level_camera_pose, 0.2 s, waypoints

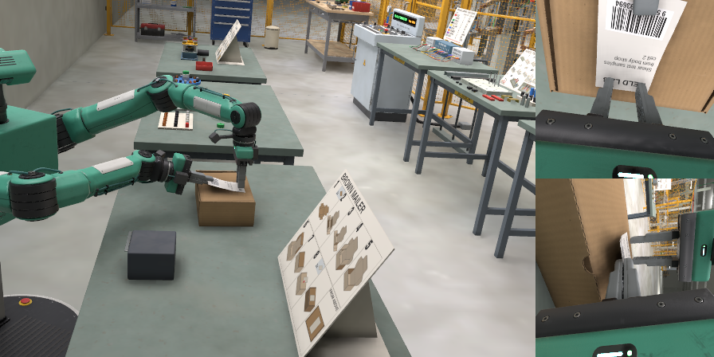R -123 657 1631, 91 26 31, 25 -97 8, 0. L -27 658 1645, 0 100 1, -16 -1 99, 30. Base. Camera 760, 3 36 93, 100 -8 0
R469664658591526531525403508000 L493665661500600501484499599030 B500500500

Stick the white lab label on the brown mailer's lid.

R469664658591526532524403508014 L493668662500600500484500599030
